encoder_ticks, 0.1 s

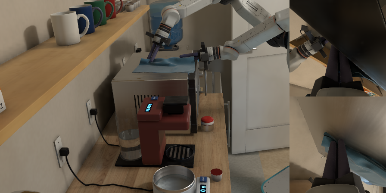R joints 149 32 7 74 129 51 62, 782 -491 313, 54 -8 -84, -82 -28 -50, 8. L joints 128 -16 53 83 -2 41 11, 668 -375 314, 70 -70 -11, 29 42 -86, 8. Torso joints 779. Camera 1713 889 793, -49 -78 -38, -82 56 -10
3747,2409,2131,2889,3521,2626,2753,8,3509,1870,2651,2998,2022,2513,2173,8,779

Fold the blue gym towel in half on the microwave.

3746,2407,2131,2887,3521,2628,2753,5,3509,1873,2652,2998,2020,2509,2175,4,778
